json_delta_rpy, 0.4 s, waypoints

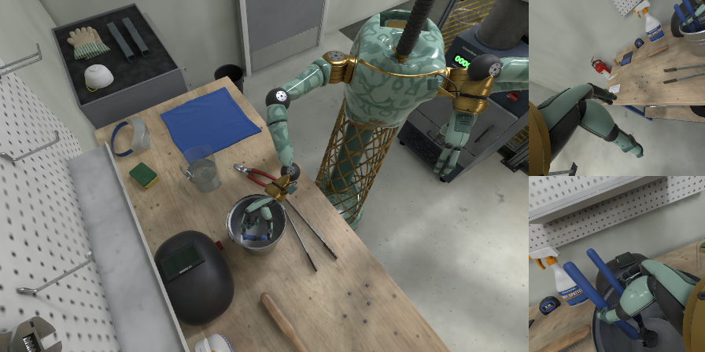R 622 -306 169, 88 21 -43, 24 -97 0, 36, tips 13 5 104, 11 70 105, 6 38 53. L 378 95 338, 0 0 -100, -100 0 0, 81, tips 13 10 103, 18 -89 104, 3 -89 105. Camera 857 -204 906, -49 -15 -86, -24 97 -3

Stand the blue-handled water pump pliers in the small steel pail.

{"right": {"position": {"x": -0.9, "y": 0.6, "z": -6.7}, "rotation": {"roll": 0.0, "pitch": 0.0, "yaw": 0.1}, "grip": 0.26, "thumb": {"thumb_x": 1.5, "thumb_y": 12.8, "thumb_z": -0.5}, "index": {"index_x": 1.7, "index_y": -12.6, "index_z": -1.0}, "middle": {"middle_x": 0.0, "middle_y": 0.0, "middle_z": -0.1}}, "left": {"position": {"x": -1.3, "y": 0.4, "z": 0.5}}}
